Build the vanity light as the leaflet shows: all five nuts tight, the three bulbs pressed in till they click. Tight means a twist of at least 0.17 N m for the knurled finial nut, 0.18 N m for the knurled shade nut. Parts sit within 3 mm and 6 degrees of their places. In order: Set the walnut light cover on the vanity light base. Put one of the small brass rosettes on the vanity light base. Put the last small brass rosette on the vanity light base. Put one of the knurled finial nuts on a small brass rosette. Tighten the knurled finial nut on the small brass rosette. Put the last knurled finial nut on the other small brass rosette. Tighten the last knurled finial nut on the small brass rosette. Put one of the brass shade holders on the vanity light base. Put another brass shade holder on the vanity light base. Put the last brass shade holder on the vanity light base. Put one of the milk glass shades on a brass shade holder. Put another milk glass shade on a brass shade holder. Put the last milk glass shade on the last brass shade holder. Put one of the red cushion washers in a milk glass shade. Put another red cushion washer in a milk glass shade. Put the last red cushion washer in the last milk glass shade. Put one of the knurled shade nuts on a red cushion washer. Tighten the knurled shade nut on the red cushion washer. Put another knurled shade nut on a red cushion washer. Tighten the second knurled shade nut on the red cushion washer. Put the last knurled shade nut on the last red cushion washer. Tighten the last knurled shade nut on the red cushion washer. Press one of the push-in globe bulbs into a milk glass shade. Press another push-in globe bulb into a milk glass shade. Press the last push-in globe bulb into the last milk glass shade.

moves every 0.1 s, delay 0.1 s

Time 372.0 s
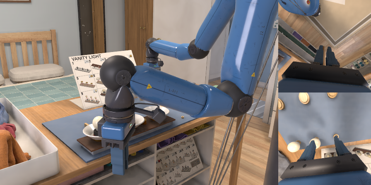C518 R518609620500600499424500435062e567548556 L487593384500600500476500403014e559559412

R510509526
R506508516
R503506508
hold
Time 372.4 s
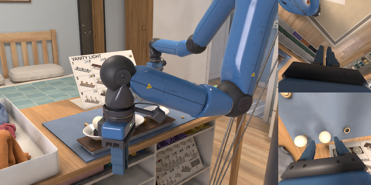C518 R522610630500600500424500435062e566543564 L487593384500600500476500403014e559559412

hold
hold
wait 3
R500513498
R499520497
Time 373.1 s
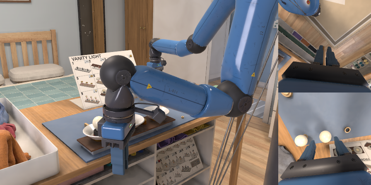C518 R522610630500600500424500435062e566543564 L487593384500600500476500403014e559559412

R499527498
R500531499
R500526499
R500518499
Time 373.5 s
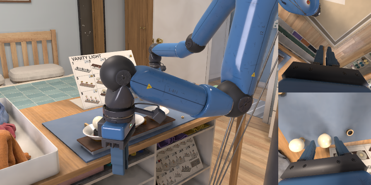C518 R522619629500600500424500435062e565542566 L487593384500600500476500403014e559559412

hold
R500507500
R500506500500500500460
R500505500500500500460
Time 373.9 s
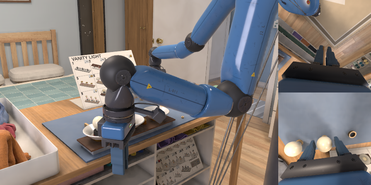C518 R521622629500600500424500435062e565541566 L487593384500600500476500403014e559559412

R500505500500500500460
hold
hold
R501506500500500500460
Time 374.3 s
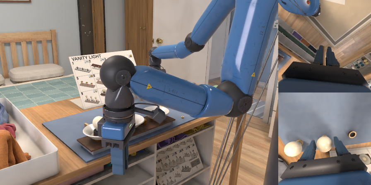C518 R521622629500600500424500435053e565541566 L487593384500600500476500403014e559559412

R501506500500500500490
R500506500500500500490
R500506500500500500490
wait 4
R500499500
